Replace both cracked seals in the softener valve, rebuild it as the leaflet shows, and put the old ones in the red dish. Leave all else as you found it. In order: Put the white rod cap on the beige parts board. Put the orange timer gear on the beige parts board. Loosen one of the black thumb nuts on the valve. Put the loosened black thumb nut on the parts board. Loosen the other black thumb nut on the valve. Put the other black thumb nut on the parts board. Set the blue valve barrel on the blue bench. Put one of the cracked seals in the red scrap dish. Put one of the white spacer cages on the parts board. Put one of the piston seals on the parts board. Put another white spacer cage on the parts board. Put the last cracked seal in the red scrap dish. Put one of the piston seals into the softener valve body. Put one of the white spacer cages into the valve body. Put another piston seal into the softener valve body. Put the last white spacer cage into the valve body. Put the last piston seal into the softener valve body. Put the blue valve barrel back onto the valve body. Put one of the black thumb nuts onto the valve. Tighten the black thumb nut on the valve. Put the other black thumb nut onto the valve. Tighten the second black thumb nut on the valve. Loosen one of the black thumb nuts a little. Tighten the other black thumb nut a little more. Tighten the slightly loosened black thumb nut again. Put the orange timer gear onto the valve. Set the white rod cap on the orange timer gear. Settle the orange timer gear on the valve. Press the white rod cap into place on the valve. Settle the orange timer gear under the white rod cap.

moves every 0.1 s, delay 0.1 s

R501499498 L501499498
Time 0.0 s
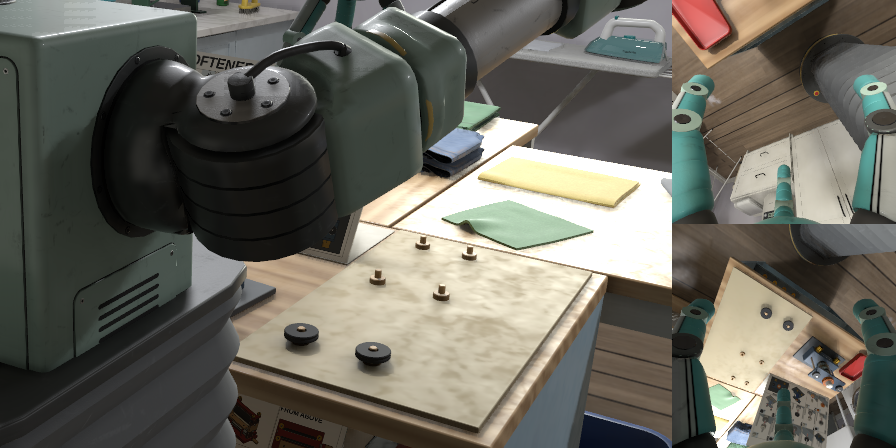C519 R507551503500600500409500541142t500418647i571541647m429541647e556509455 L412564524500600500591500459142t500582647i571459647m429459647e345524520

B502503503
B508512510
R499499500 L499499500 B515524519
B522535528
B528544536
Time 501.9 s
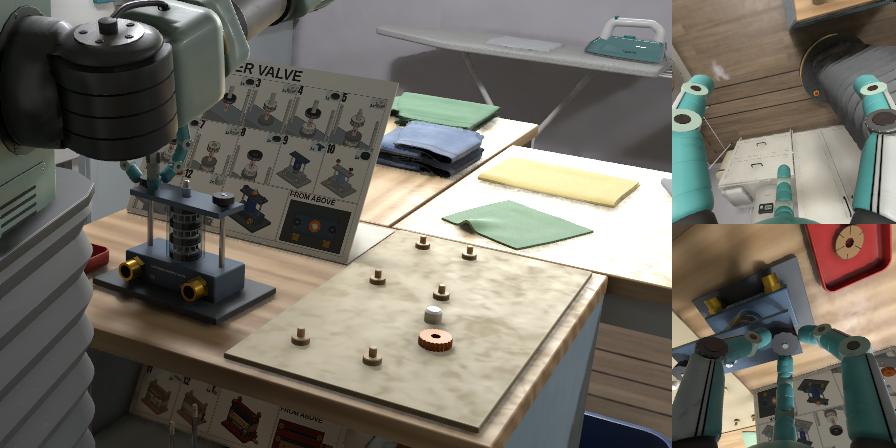C519 R444604588501600500485500599034t500474647i525513647m483512646e493526540 L348564556500600500599500485142t500582647i571459647m429459647e285525534

hold
hold
Ri499500500
Rm499500500
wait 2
R499492498500501501500
R498484497
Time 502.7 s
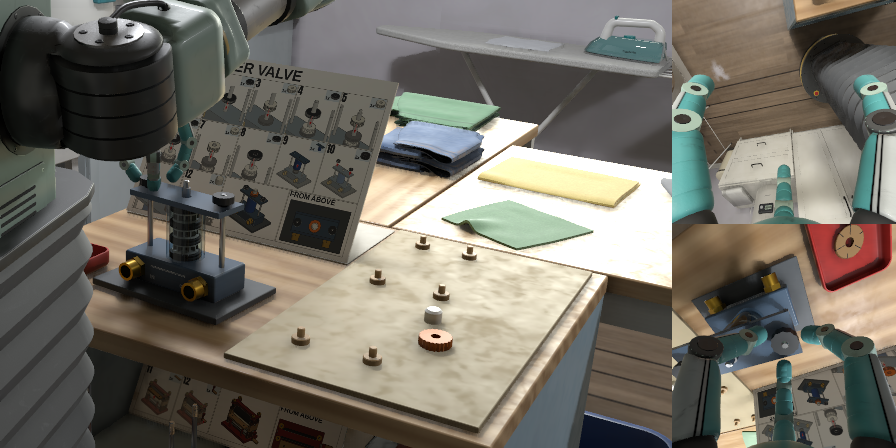C519 R444603588500600500485500599041t500472647i525514647m476514646e493526540 L348564556500600500599500485142t500582647i571459647m429459647e285525534

R500477496
R504477494
R512482490
R519489486
R525495482
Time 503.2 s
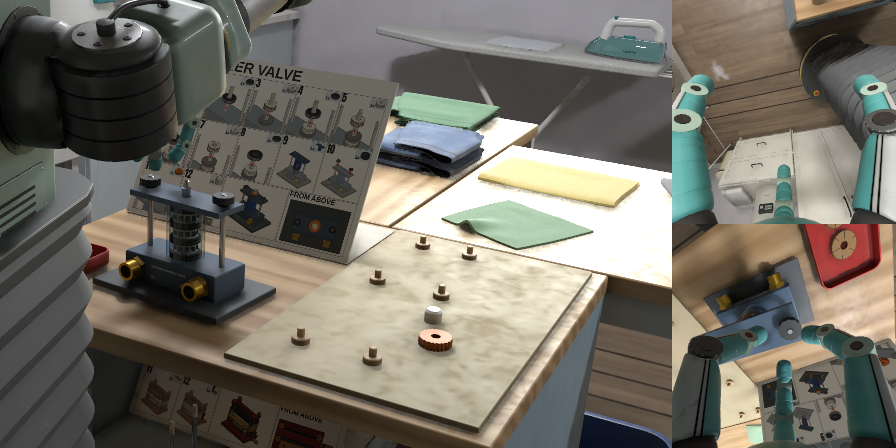C519 R447595585500600500486500599041t500472647i525514647m476514646e497520537 L348564556500600500599500485142t500582647i571459647m429459647e285525534

R527497480
R528498480500499500500
R528498480
R528499480
R527499480
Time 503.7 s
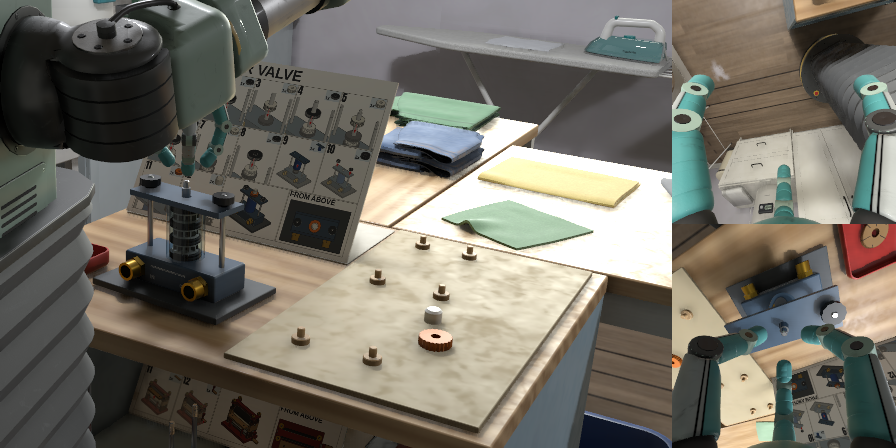C519 R460595577500600500485500599041t500472647i525514647m476514646e509519529 L348564556500600500599500485142t500582647i571459647m429459647e285525534

R527500480
R526501482
R521506486
R513511491
R506513495
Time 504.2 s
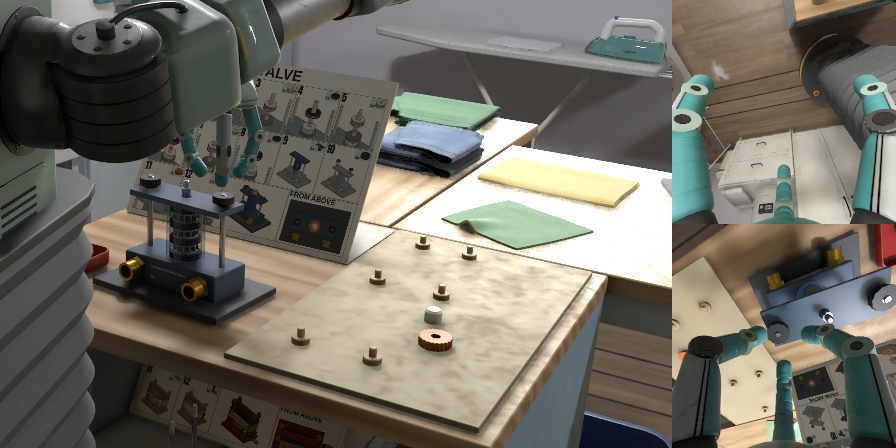C519 R470597571500600500485500599041t500472647i525514647m476514646e518520522 L348564556500600500599500485142t500582647i571459647m429459647e285525534

R501511498
R500507499
hold
hold
hold
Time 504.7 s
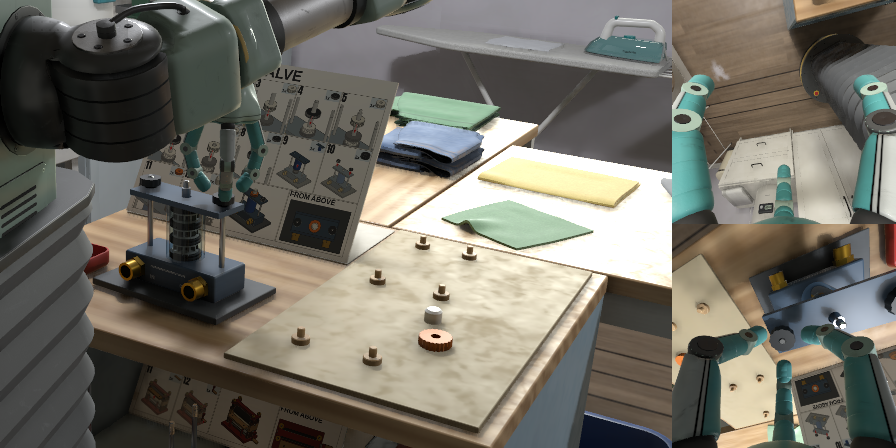C519 R471601571500600500485500599041t500472647i525514647m476514646e518522522 L348564556500600500599500485142t500582647i571459647m429459647e285525534

R500500499
R500502499t500501500i499499500m501500500
R500505498501499500500t500504499i494497498m505497499
R500507498t500501500i499499500m501499500
R500506497
hold
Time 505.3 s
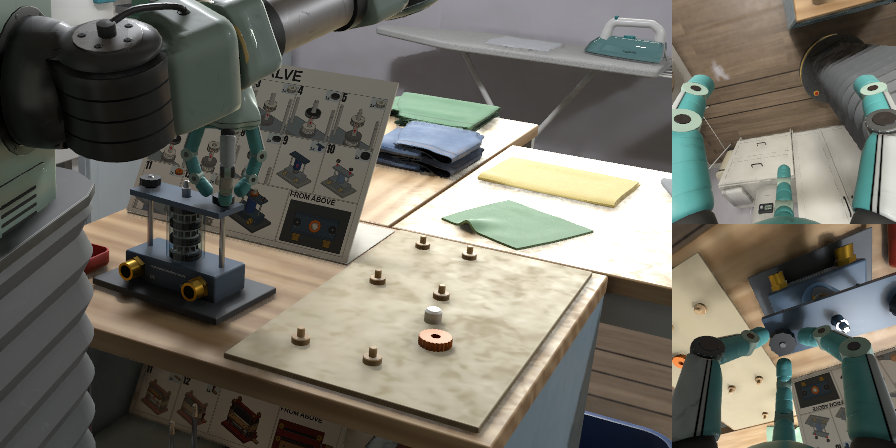C519 R470603571500600501484499599036t500473646i522513646m478513646e519524523 L348564556500600500599500485142t500582647i571459647m429459647e285525534

R500501498i501501500
hold
hold
R500499499500500499500
hold
hold
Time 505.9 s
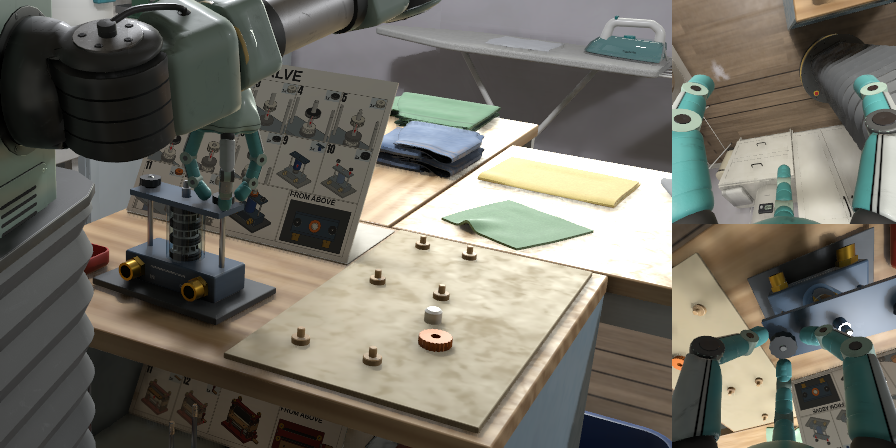C519 R470604571500600500484500599038t500473647i523514646m477513646e518524523 L348564556500600500599500485142t500582647i571459647m429459647e285525534

Rt500504500i497498500m503498500
Rt500505500i496498500m504498500
Rt500505500i496498500
Rt500505500i496497500m504498500
Rt500501500i496497500m504498500
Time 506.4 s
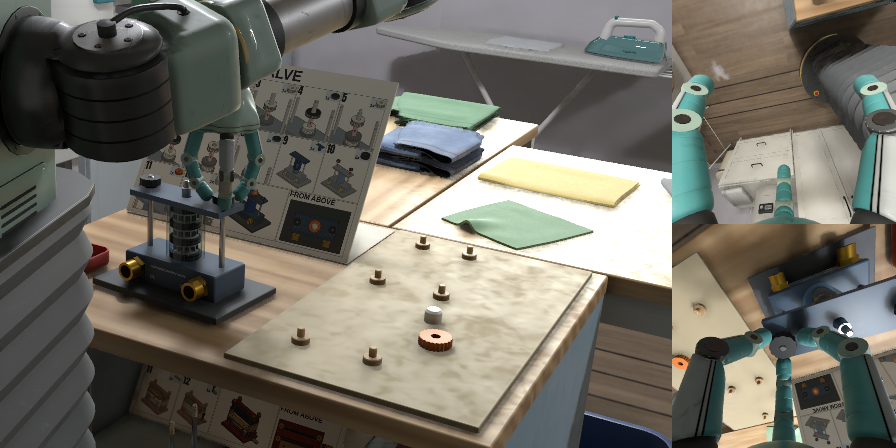C519 R470604571501600500484500599029t500478647i520512647m481511646e518524523 L348564556500600500599500485142t500582647i571459647m429459647e285525534

Rt500499500i496497500m504498500
Rt500505498i495497498m505497498
Rt500515494i485492492m514492492
Rt500522489i477487485m523487485
Rt500523488i475485483m525486483
R500498499500502500500m524486484
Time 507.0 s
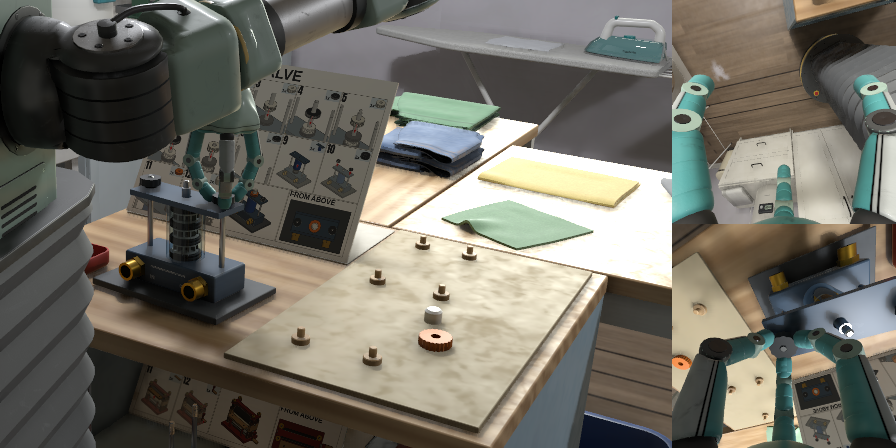C519 R471604571501600500484500599023t500480646i516510646m484509646e518524523 L348564556500600500599500485142t500582647i571459647m429459647e285525534

R500498499500513500500t500521489
R500498499500528500500
R500498499500544501500
R499498499501556501500
R499498499501562500500
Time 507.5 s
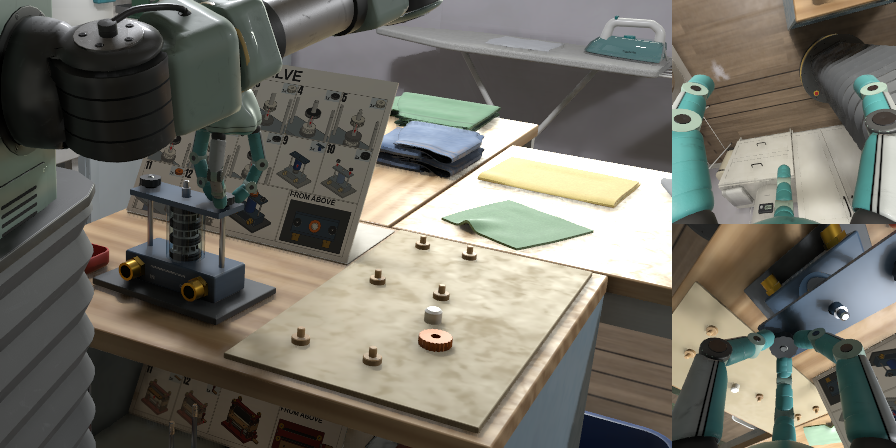C519 R471604571500600500531500595023t500480646i516510646m484510646e519525523 L348564556500600500599500485142t500582647i571459647m429459647e285525534

R499498499500564500500
R499498499500564500500
R499498499500564500500
R499498499501564500500i477484483
R499498499501564500500
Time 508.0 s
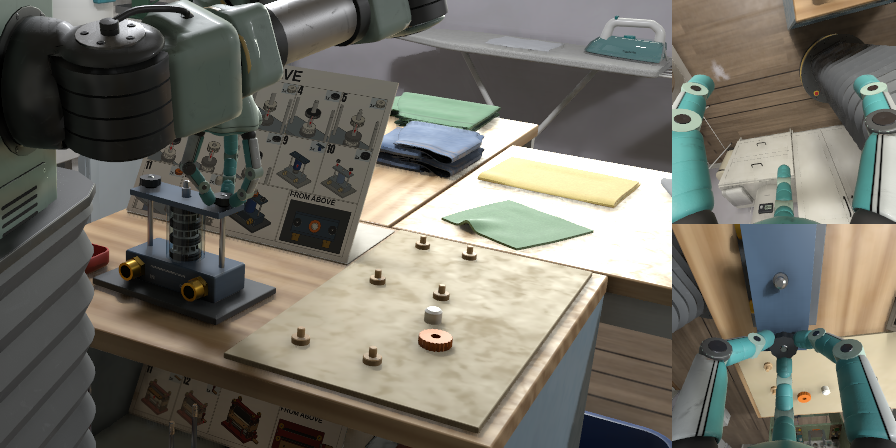C519 R470604570500600500597500526023t500480646i516510646m484510646e520529523 L349564556500600500599500485142t500582647i571459647m429459647e285525534

R499498499501565500500
R499498499500565500500
R499498499500565500500
R500498499500564500500
R500498500501564500500i476483484m522484485
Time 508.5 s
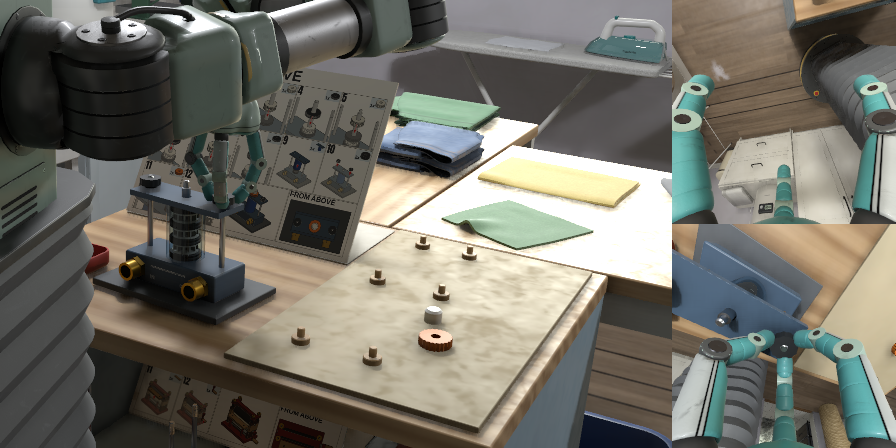C519 R470604570500600500574500432023t500480646i517510646m484510645e521533523 L348564556500600500599500485142t500582647i571459647m429459647e285525534

R500498500501564500500
R500498500501564500500
R500498499500564500500
R500498499500565500500e500508501
R500498500500565500500
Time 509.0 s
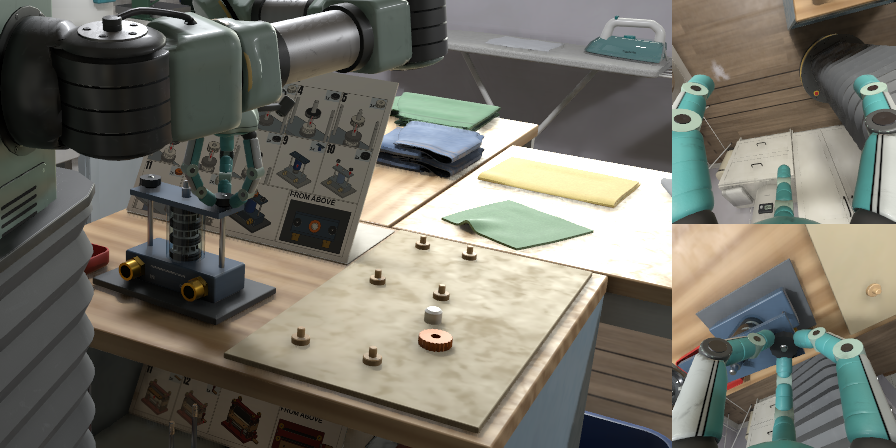C519 R470604570500600500483500401023t500480646i517510646m484510645e522538523 L348564556500600500599500485142t500582647i571459647m429459647e285525534

R500498499501565500500
R500498499501564500500
R501498499501564500500
R501498499500564500500
R501498499500565501500
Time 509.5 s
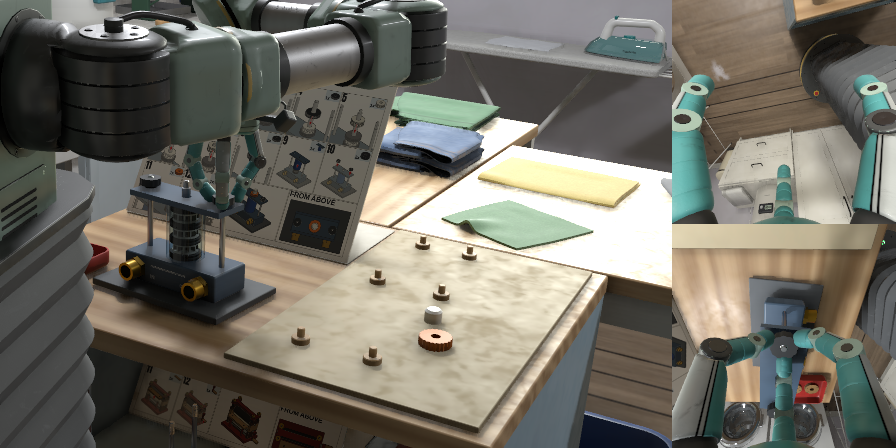C519 R470604571500600500408501461023t500480646i517510646m484510645e522543523 L348564556500600500599500485142t500582647i571459647m429459647e285525534

R501499499500565501500
R501498499500564500500
R501498498500564500500
R500498498500564500500
R500498498501563500500
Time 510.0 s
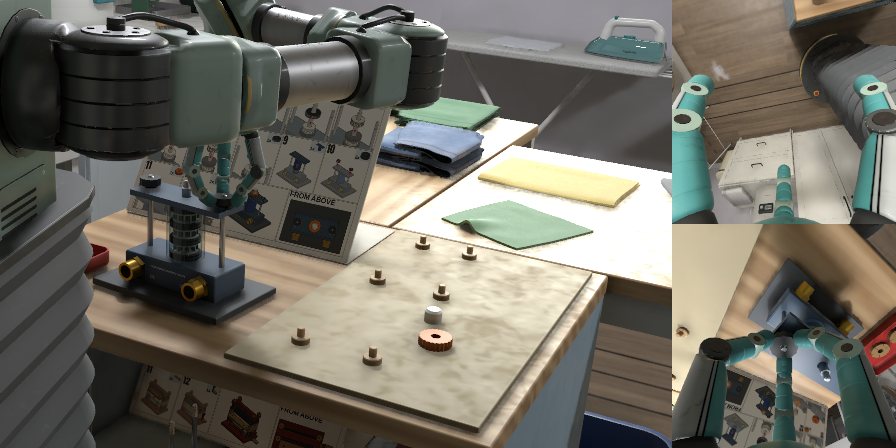C519 R470604571500600500418500557023t500480646i517510646m484509645e523549523 L348564556500600500599500485142t500582647i571459647m429459647e285525534

R500498498500553500500
R500498498500541500500
R500498498500524500500i476483483
hold
hold
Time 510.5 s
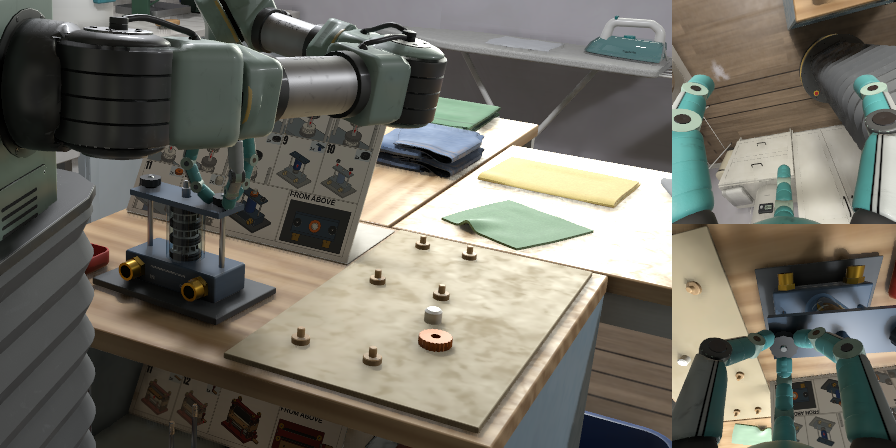C519 R471604571500600500462500593023t500480646i517510646m484509645e522553523 L348564556500600500599500485142t500582647i571459647m429459647e285525534

hold
Rt500516493i481486488m517488490
Rt500505498i493495497m506496497
Rt500499500i501500500m499500500
Rt500498500i502501500m498501500
Rt500497500i503501500m498501500
Ri502501500m498501500
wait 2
Rt500499500i501501500m498501500
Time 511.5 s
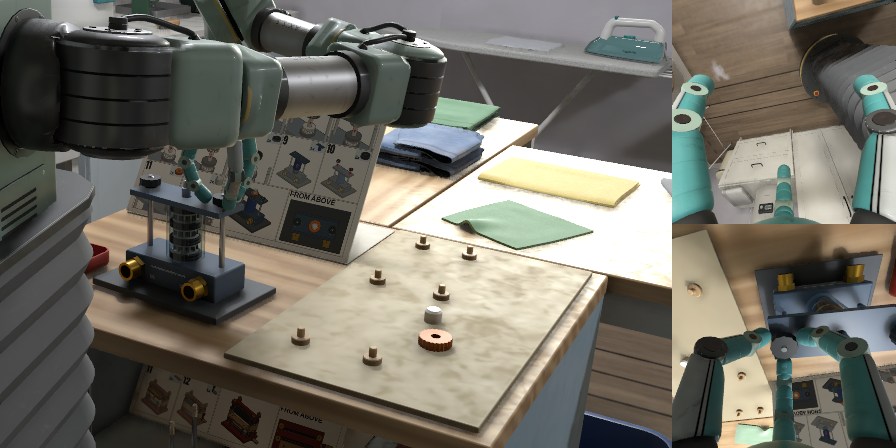C519 R470604570500600500462500593033t500475647i521512647m480512646e522553523 L348564556500600500599500485142t500582647i571459647m429459647e285525534

Ri502501500m498501500
R500499499500498500500t500499500m498501500
R500499499500487500500t500499500
R500499499500473500500
R500498499500457500500
R500498499500446500500
R500498499500439500500
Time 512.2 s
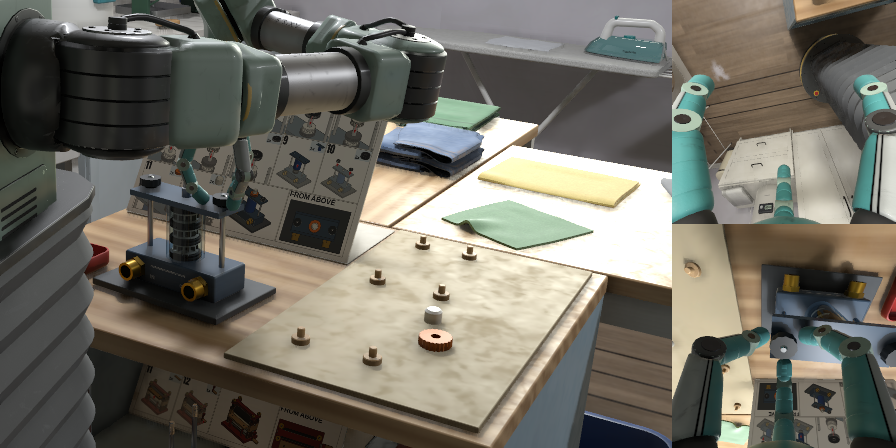C519 R470604571500600500431500573035t500474647i522513647m478513646e522550523 L348564556500600500599500485142t500582647i571459647m429459647e285525534

R501499499500437500500
R501499499500436500500
R501499499500437500500
R500499498500437500500
R500499498500437500500
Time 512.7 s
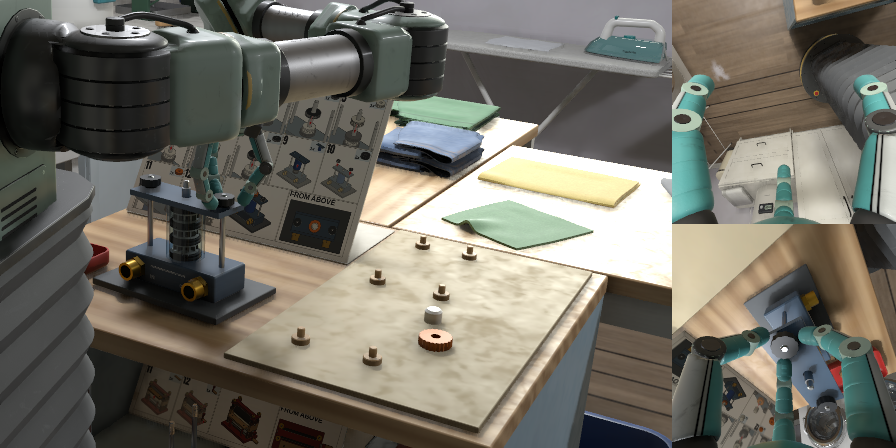C519 R471604571500600500401500483035t500474647i523513647m478513646e523544523 L348564556500600500599500485142t500582647i571459647m429459647e285525534

R500498499500436500500
R500498499500436500500
R500498499500437500500
R500499499500437500500
R500499499500437500500
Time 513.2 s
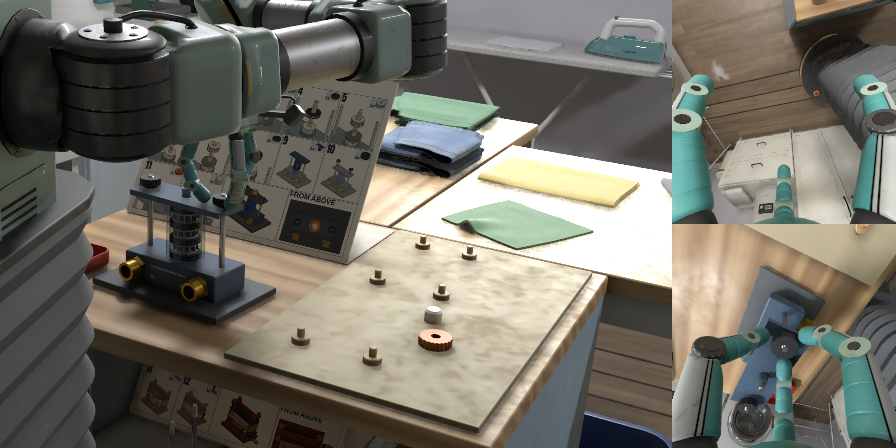C519 R470604571500600500460500408035t500474647i523513647m478513646e522538523 L348564556500600500599500485142t500582647i571459647m429459647e285525534

R500499499500436500500
R500499499501437500500
R500499498500437500500
R500498498500437500500
R500498499500438500500
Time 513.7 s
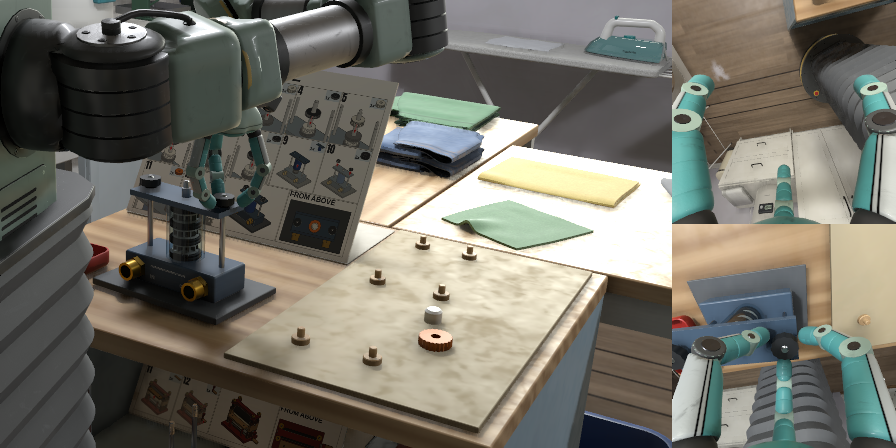C519 R470604571500600500554500416035t500474647i523513647m478513646e521534523 L348564556500600500599500485142t500582647i571459647m429459647e285525534

R500498499500447500500
R500499499500460500500
R500499498500477500500
R500499499501490500500
hold
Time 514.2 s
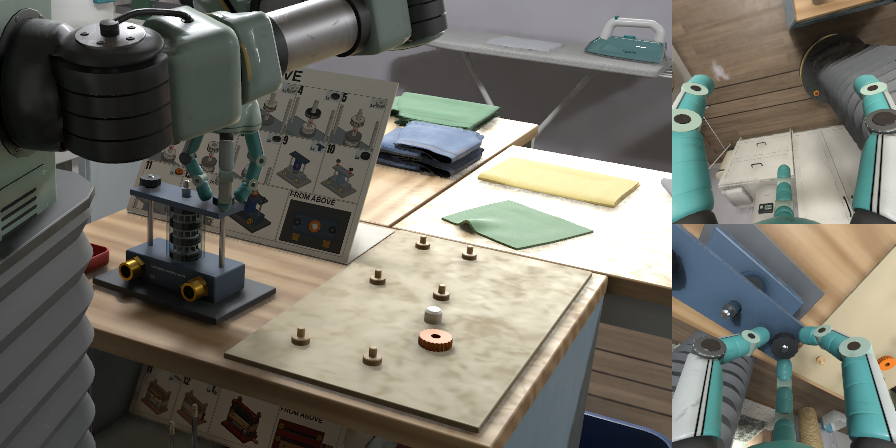C519 R470604571500600500594500467035t500474647i523513647m478513646e521531523 L348564556500600500599500485142t500582647i571459647m429459647e285525534

hold
R501499498500500500500
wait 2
R500498499t500504500i496498500m503498500
Rt500505500
Rt500505500i495497500m504498500
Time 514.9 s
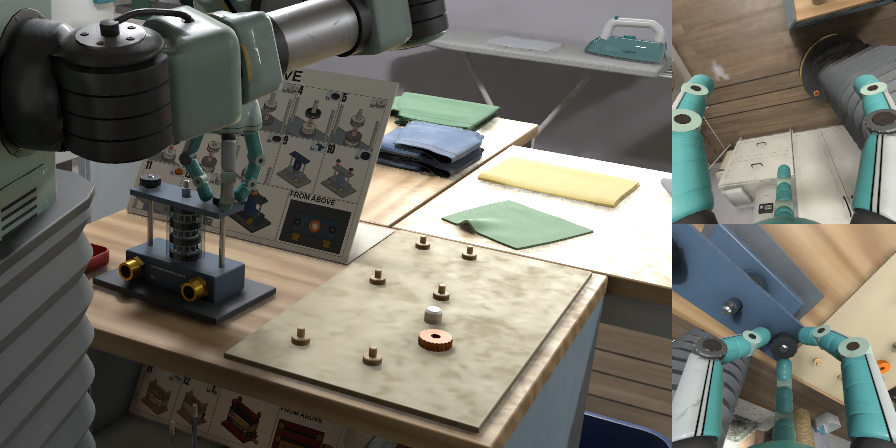C519 R470604571500600500595500468030t500478647i520512647m480512646e521531523 L348564556500600500599500485142t500582647i571459647m429459647e285525534

Rt500505500i495497500m504498500
Rt500501500i495497500m499500500
Rt500504498i494497497m505496497
Rt500512494i485491491m516490492
Rt500516492i481489488m520489489
R500499498500501500500t500515493
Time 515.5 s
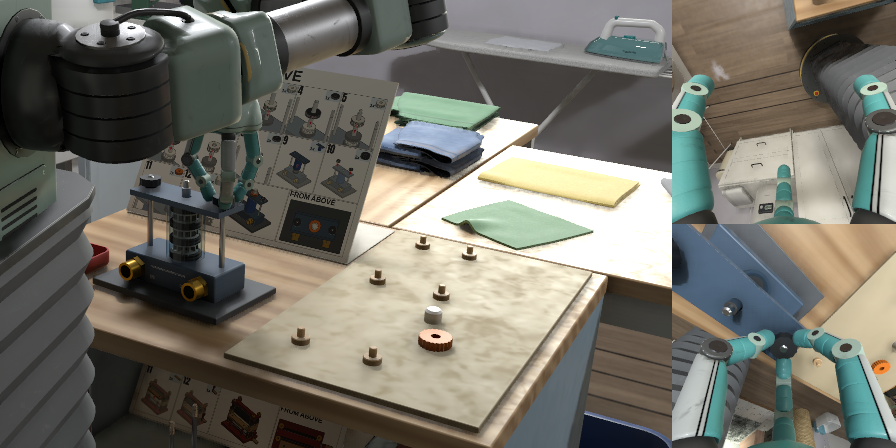C519 R470604571500600500595500468023t500481646i517509646m482510646e521531523 L348564556500600500599500485142t500582647i571459647m429459647e285525534

R500499498500504500500
R500499498500509500500
R500499498500515500500i482491490
R500498498500519500500
R500499498500521500500e499500502
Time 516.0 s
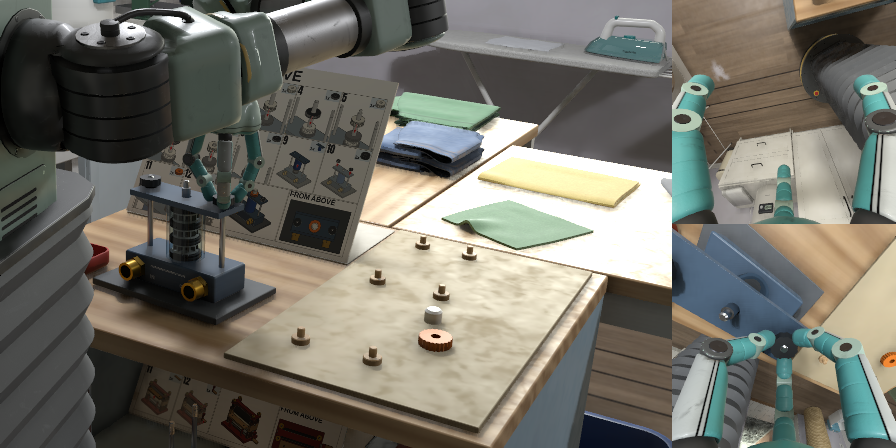C519 R470604571500600500588500453023t500481646i517509646m482511646e521532523 L348564556500600500599500485142t500582647i571459647m429459647e285525534

R500499498500522500500
R500499498500522500500
R500499498500522500500t500515493i479491489m518489490
R500499498500522500500t500514494i480492490m517489491
R500499498500522500500t500515493i479491488m518489490
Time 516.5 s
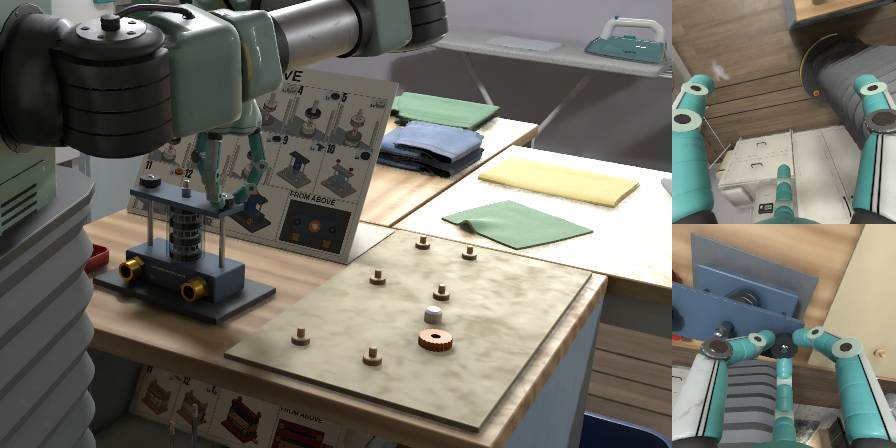C519 R470604571500600500567500426023t500481646i517509646m482510646e521532523 L348564556500600500599500485142t500582647i571459647m429459647e285525534

R500499498500522500500t500517492i477490486m521487488
R500499498500522500500t500519490i475488484m523486486
R500499498500522500500t500520490i474488483m524486485
R500499498500522500500
R500499498500522500500
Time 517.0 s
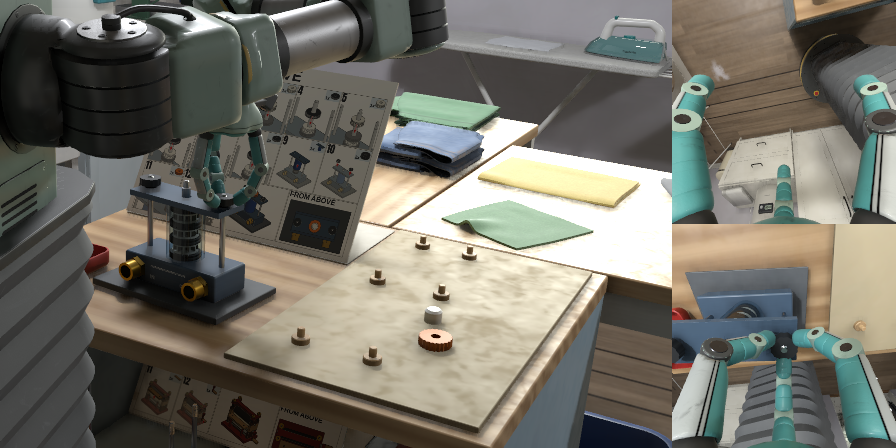C519 R470604571500600500538500408023t500481646i517509646m482510645e521534523 L348564556500600500599500485142t500582647i571459647m429459647e285525534

R500498498500522500500
R500498498500521500500
R499498498500521500500
R499498499500522500500
R499498499500522500500
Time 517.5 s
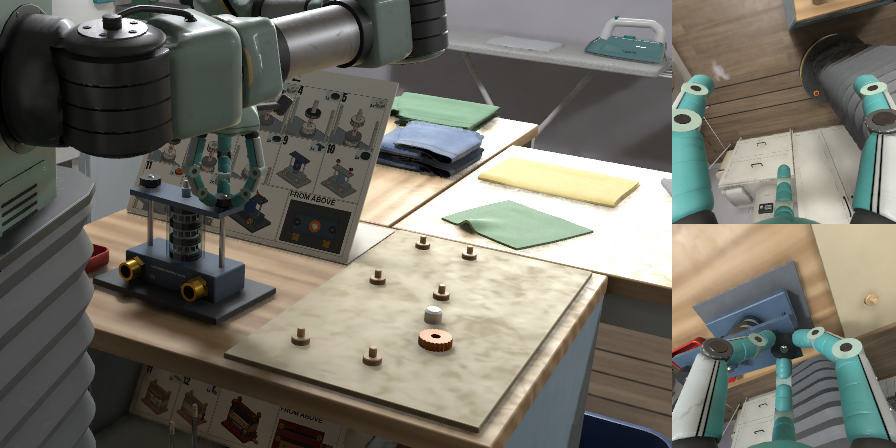C519 R470604571500600500505500400023t500481646i517509646m482510646e522536523 L348564556500600500599500485142t500582647i571459647m429459647e285525534

R500498499501522500500
R500498499501522500500
R500498499501522500500
R499498499500522500500t500516492i477490487m521488488
R499498499500521501500
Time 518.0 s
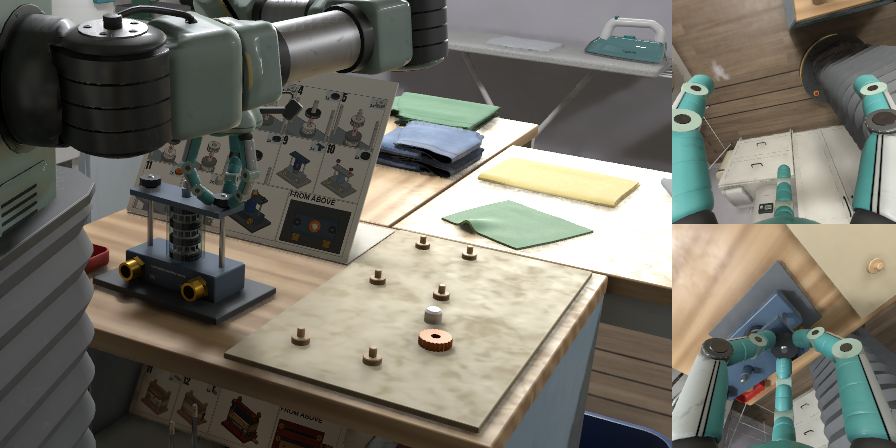C519 R471604571500600500471501404023t500482646i517509646m482510646e522538523 L348564556500600500599500485142t500582647i571459647m429459647e285525534

R499499499500521501500t500517491i475490485m522487487
R499499499500522500500t500519490i473488483m524486485
R499498499500522500500
R499498499500522500500
R499498499500521500500
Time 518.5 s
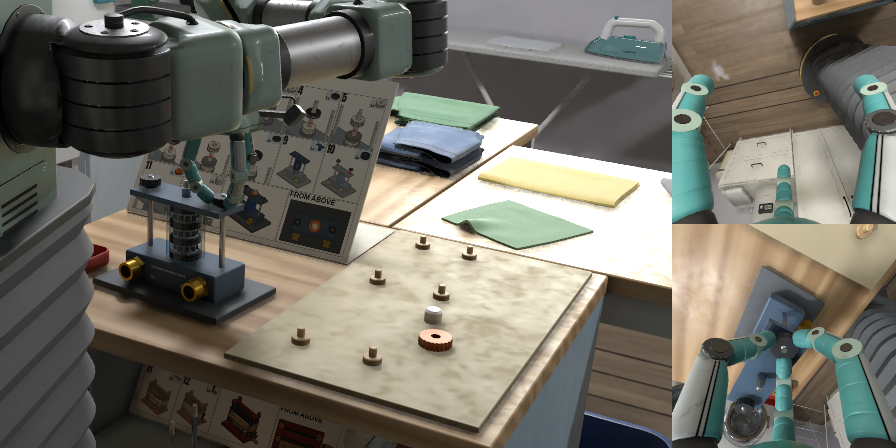C519 R471604571500600500440500420023t500482646i517509646m482510646e522540523 L349564556500600500599500485142t500582647i571459647m429459647e285525534

R499498499500522500500
R498498499501522500500
R499498499501522500500
R499498499501521500500
R499498499500521500500
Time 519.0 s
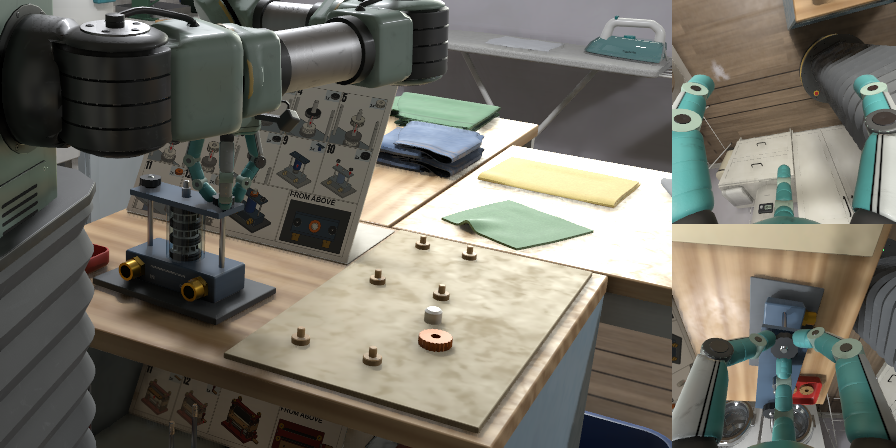C519 R471604571500600500417500445023t500482646i517509646m482510646e523541523 L349564556500600500599500485142t500582647i571459647m429459647e285525534

R499498500500522500500
R499498500500522500500
R499498500500522500500
R499498500501521500500
R499498500501522500500
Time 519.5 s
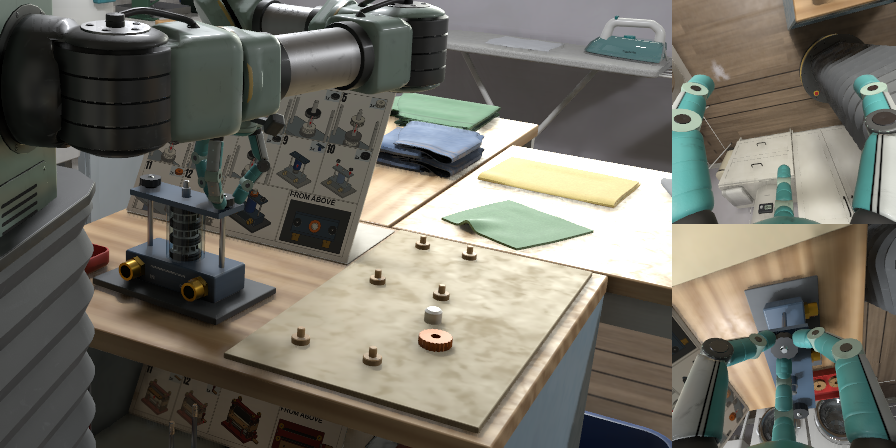C519 R471604570500600500403500476023t500482646i517509646m482510646e522543523 L349564556500600500599500485142t500582647i571459647m429459647e285525534

R499498500501522500500
R499498500500522500500
R500498500500521500500i472489483m525487485
R499498500501521500500
R499498500501522500500
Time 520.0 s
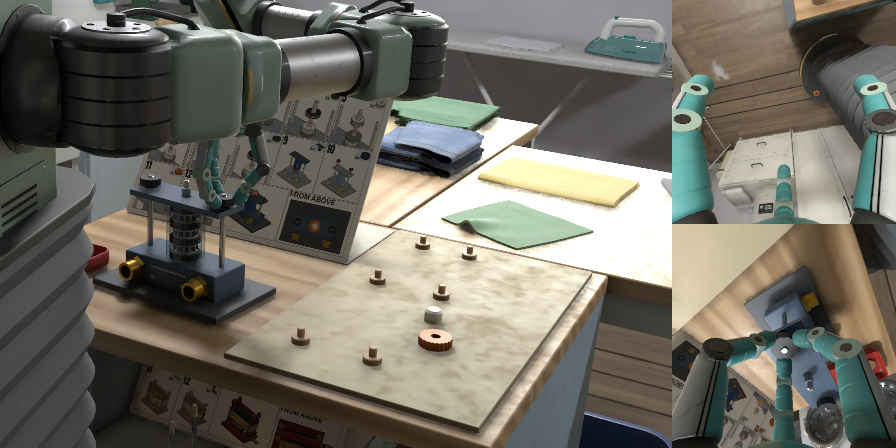C519 R471604570501600500400501509023t500482646i517509646m483511646e522546523 L348564556500600500599500485142t500582647i571459647m429459647e285525534

R499498499501522500500
R500498499500522500500
R500498499500522500500
R500498499500522500500
R500498499501522500500
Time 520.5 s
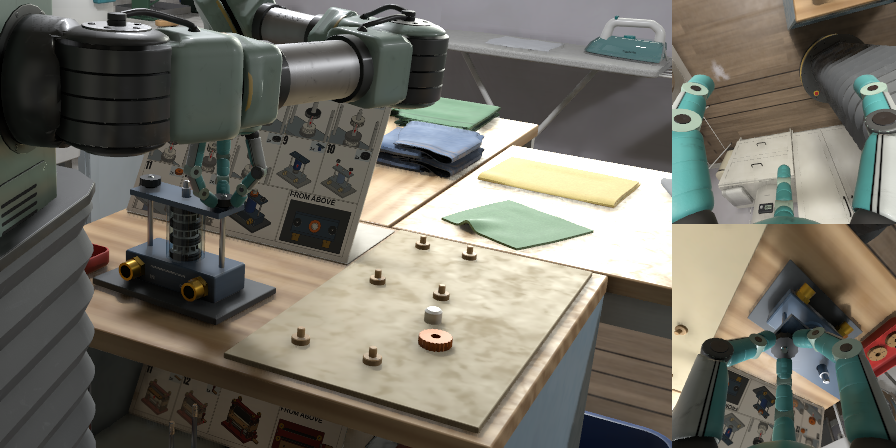C519 R471604570501600500410501543023t500482646i517509646m482510646e523548523 L348564556500600500599500485142t500582647i571459647m429459647e285525534

R500498500501521500500t500514493i478493488m518490490
R500498500501521500500m519490490
R500498500500522500500t500516492i475491486m521488488
R500498500500522500500t500518491i473490484m524487486
R500498499500522500500t500519490i472489483m525486485
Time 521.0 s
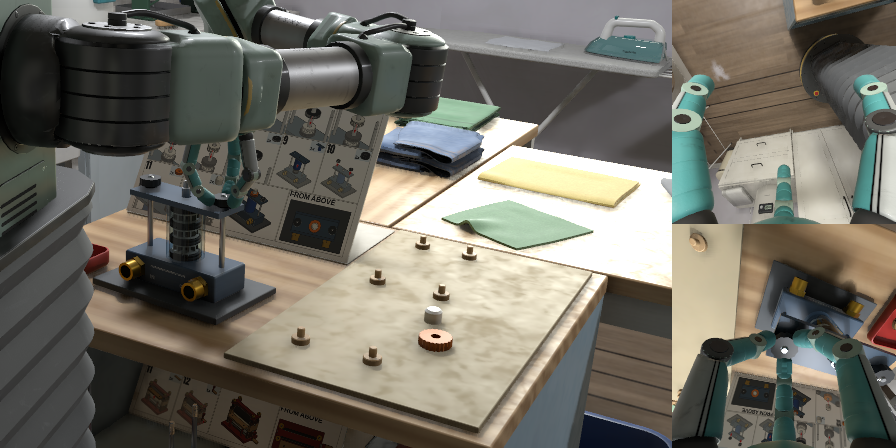C519 R471604570500600500429500571023t500482646i517510646m482511646e522550523 L348564556500600500599500485142t500582647i571459647m429459647e285525534

R500498499501522500500i472489482e499502501
R500498499501522500500
R500498500501521500500
R500498500500518500500
R501498500500514500500
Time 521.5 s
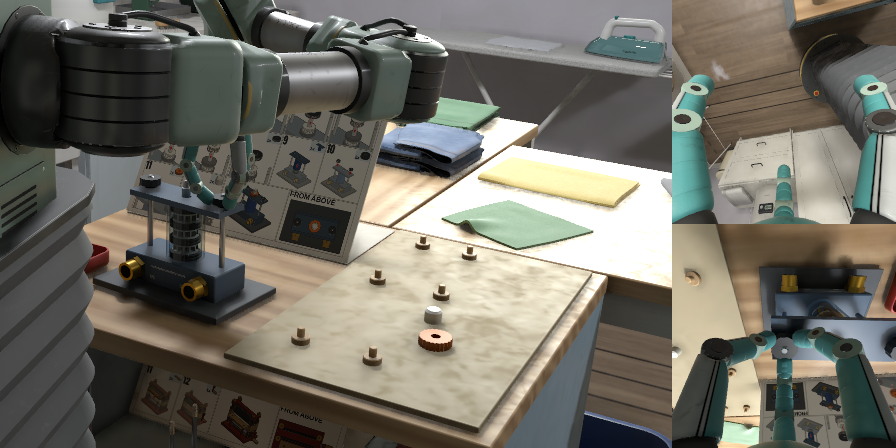C519 R470604570500600500456500590023t500482646i517509646m483511646e522552523 L348564556500600500599500485142t500582647i571459647m429459647e285525534

R501498500500508500500
hold
Ri471491483
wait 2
Rt500510496i484495493m512492494
Rt500499500i499500500m501500500
Rt500499500i501501500m499501500
Rt500498500i502501500m498501500
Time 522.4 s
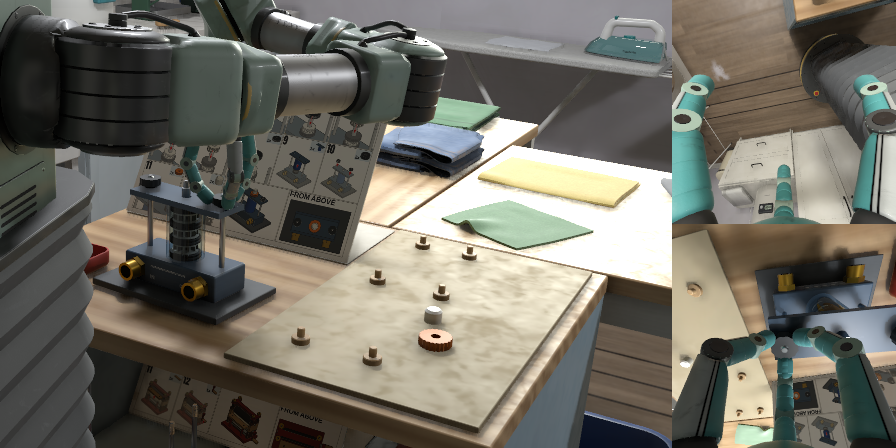C519 R471604570500600500462500593026t500480646i519509647m483512646e522552523 L348564556500600500599500485142t500582647i571459647m429459647e285525534

R500499499t500497499i502502499m497502499
Rt500494500i504504500m494503500
Rt500494500i504505500m495502501
hold
hold
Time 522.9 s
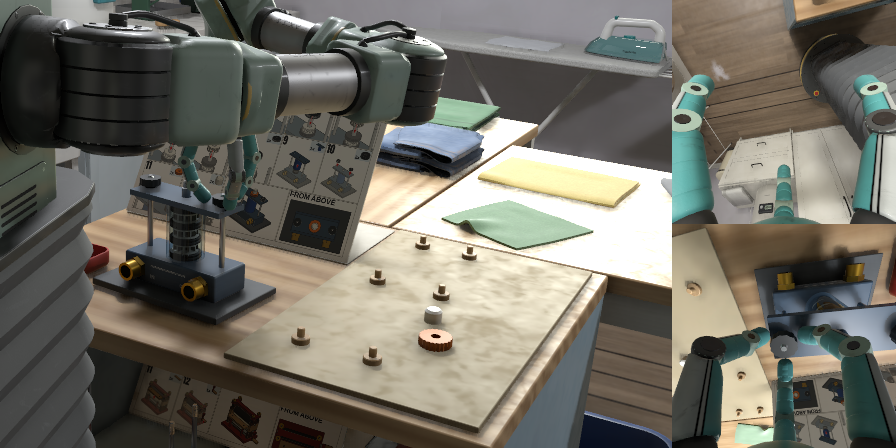C519 R471604571501600500462500593039t500473646i524513647m477515646e522552523 L348564556500600500599500485142t500582647i571459647m429459647e285525534

Rm499500500
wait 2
R500492498500493500500
R499485498500485500500
R499478499500475500500
R497476500500469500500
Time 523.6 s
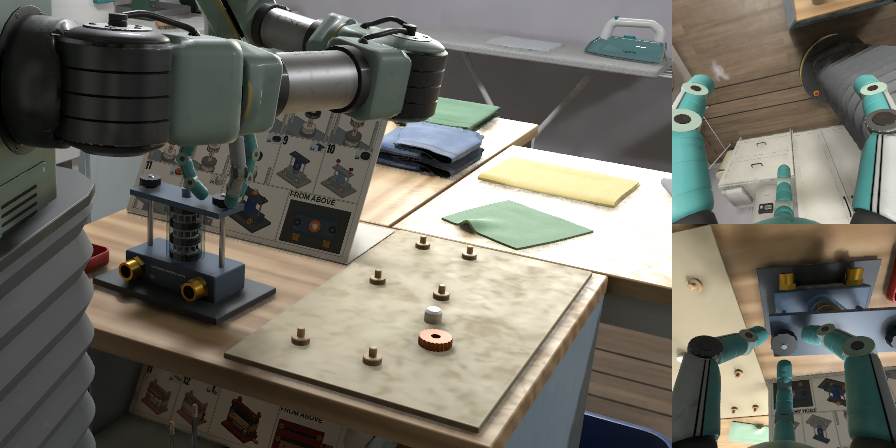C519 R470601570500600500452500588041t500472646i525514647m476515647e522549523 L348564556500600500599500485142t500582647i571459647m429459647e285525534

R494481503500464500500
R491487506500463500500
R488494508500463500500
R486497509500463500500
R485499509500463500500
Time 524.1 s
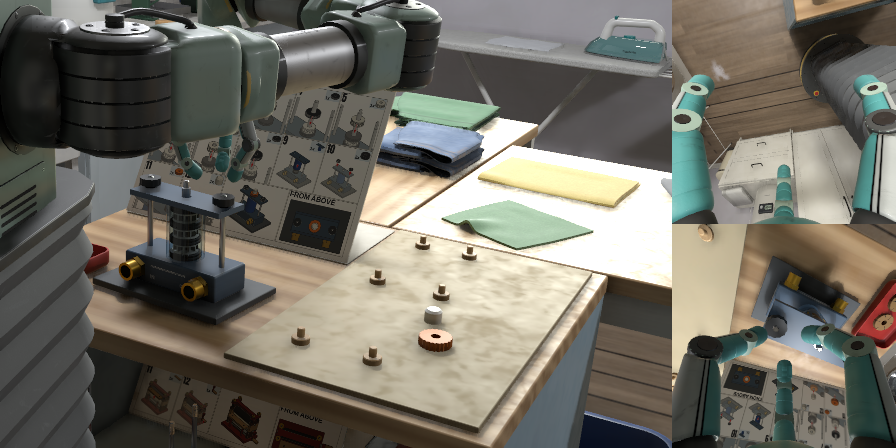C519 R467595573500600500413500549041t500472646i525514647m476515647e519542527 L348564556500600500599500485142t500582647i571459647m429459647e285525534

R485498509500463500500
R486498508500463500500
R485498508500463500500
R486499508500463500500
R485499508500463500500
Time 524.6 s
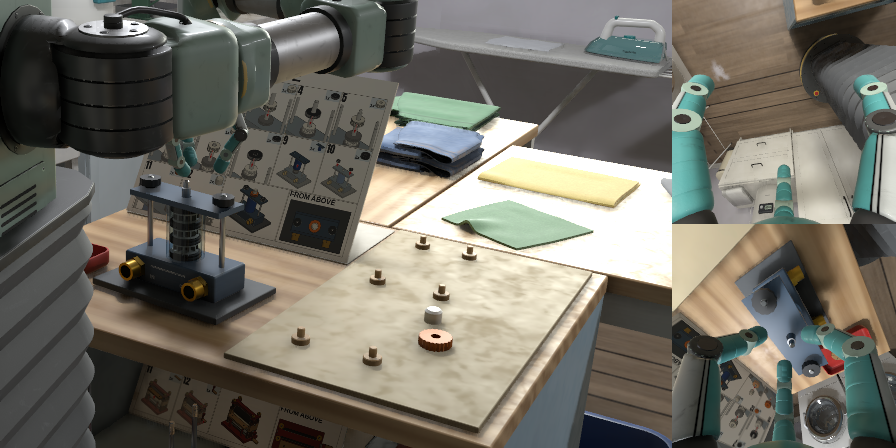C519 R460595577500600500400500493041t500472646i525514647m476515647e512538531 L348564556500600500599500485142t500582647i571459647m429459647e285525534

R486499509500463500500
R485499509501463500500
R486499509501463500500
R486499508500463500500
R486499508500463500500
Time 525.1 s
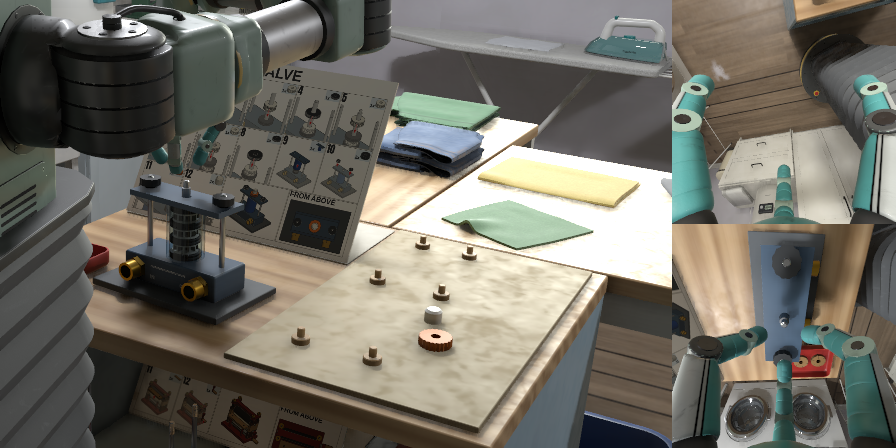C519 R453595581500600500421500439041t500472646i525514647m476515647e506535535 L348564556500600500599500485142t500582647i571459647m429459647e285525534

R486499509500463500500
R486499509500463500500
R486499509500463500500
R487500507500463500500
R489503506501463500500
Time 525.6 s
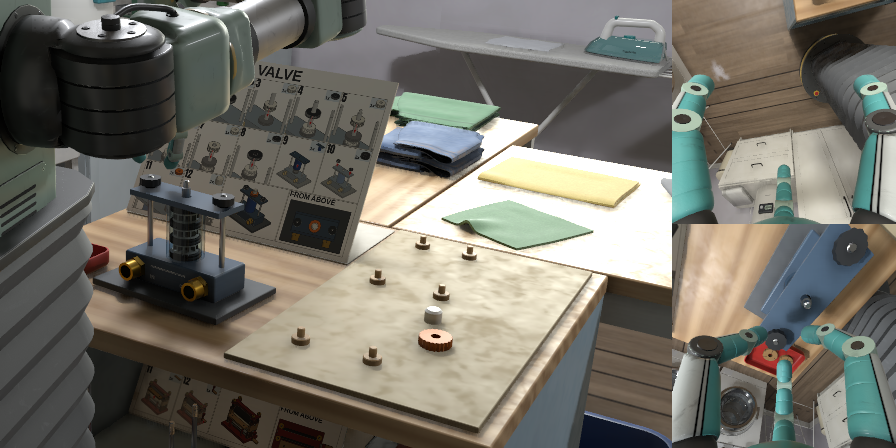C519 R446595585501600500467500406041t500472646i525514647m476515647e498532539 L348564556500600500599500485142t500582647i571459647m429459647e285525534

R494507503501466500500
R497510501500470501500
R500511499500477500500
R500509499500483500500
hold
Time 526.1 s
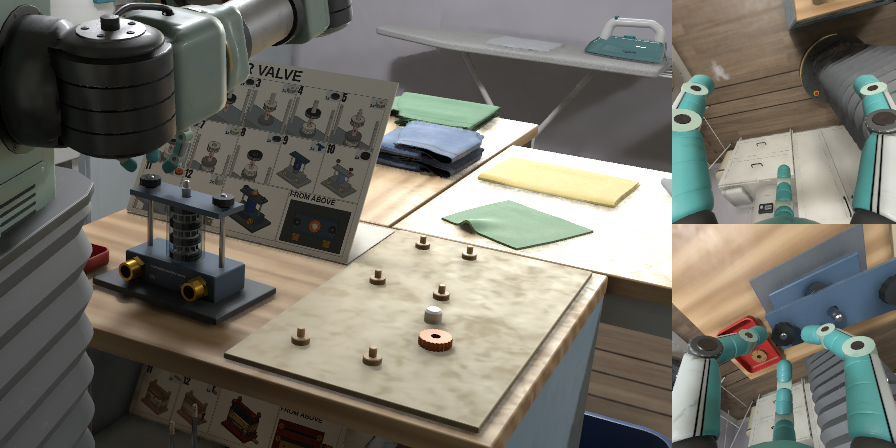C519 R443599587500600500514500401041t500472646i525514647m476515647e496533540 L348564556500600500599500485142t500582647i571459647m429459647e285525534

R500501498500496500500
hold
hold
hold
R501501499i499499500m501499500
R501503499
